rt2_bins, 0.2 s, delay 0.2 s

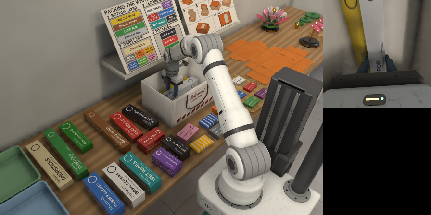R -212 -592 69, -3 1 -100, 2 100 1, 45. Base. Camera 657 221 986, -53 -54 -65, -72 70 0

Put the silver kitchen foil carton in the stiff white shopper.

0 128 156 124 128 128 128 168 128 128 128
